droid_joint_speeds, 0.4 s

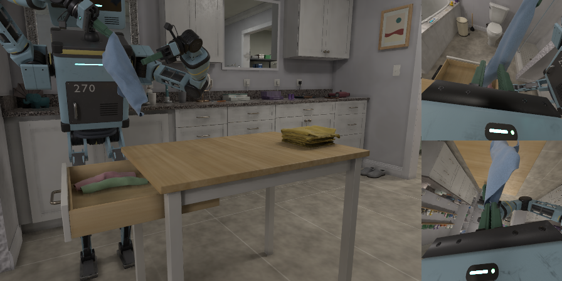R joints 168 29 -115 106 -39 33 136, 475 27 1218, 27 72 -64, -90 -4 -43, 2. L joints 87 40 -31 95 -64 81 -41, 528 144 1121, -1 -92 -40, -100 0 1, 27. Torso joints 405. Base. Camera 1630 -150 1017, -87 45 -18, 46 89 -1

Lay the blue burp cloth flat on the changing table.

[-0.18, -0.03, 0.30, -0.15, -0.39, 0.41, -0.16, 1.00, -0.09, 0.07, 0.11, -0.02, 0.12, 0.01, -0.11, 0.76, -0.001, 0.000, 0.000, 0.000]
